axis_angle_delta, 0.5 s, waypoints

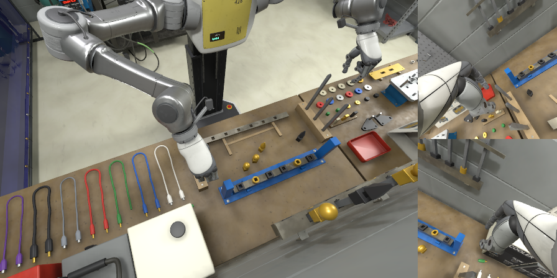R 683 -307 1141, 0 17 -99, 100 0 0, 16, tips 15 28 134, 17 74 136, 7 46 80, -11 43 71. L 540 330 1147, 0 0 -100, -100 0 0, 22, tips 14 -24 134, 16 -78 135, 7 -47 80, -11 -44 71. Base. Camera 879 -390 1727, -44 18 -88, 38 92 0

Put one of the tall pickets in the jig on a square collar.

right position: -4.1 -6.8 -8.2; rotation: 1.00 0.01 0.00 8.7; gripper: 1.6; thumb: 0.0 0.0 0.0; index: 0.0 0.0 0.0; middle: 0.0 0.0 0.0; ring: 0.0 0.0 0.0
left position: 0.0 0.0 0.0; gripper: 2.1; thumb: 0.0 0.0 0.0; index: 0.0 0.0 0.0; middle: 0.0 0.0 0.0; ring: 0.0 0.0 -0.1
base: 0.0 0.0 0.0
